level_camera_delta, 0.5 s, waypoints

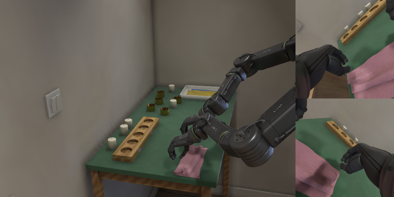R 151 684 1333, -15 99 5, -93 -16 32, 6, tips 13 33 102, 17 50 104, 3 53 104, -11 54 103, -23 55 92. L 91 684 1167, -15 99 5, 94 16 -31, 12, tips 13 -28 103, 17 -53 104, 4 -53 105, -11 -53 102, -24 -55 91. Base. Camera 749, -2 35 94, 100 5 0

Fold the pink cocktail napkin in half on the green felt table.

R500545500502499505502t499493502i500502501m500500502r500500500l500500500 L499544501502501505495t501493499i500502499m500501499r500500500l500500500 B500500500
